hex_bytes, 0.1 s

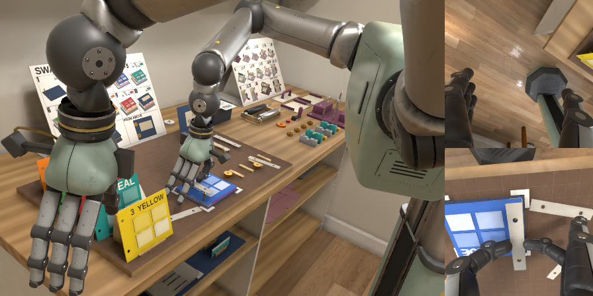R 5 549 912, 1 100 1, -59 1 -81, 14, tips 0 -18 129, 23 84 143, 0 13 131, -23 84 143. L -122 341 408, 0 100 0, 16 0 99, 126, tips 0 76 145, 23 -74 147, 0 -74 147, -23 -74 147. Base. Camera 610, 6 43 90, 99 -14 0

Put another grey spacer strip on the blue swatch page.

7FF7FF80E800800800FFF800800800800800800800800800800800800800800800800800800000800800800800800800800800800800800800800800800
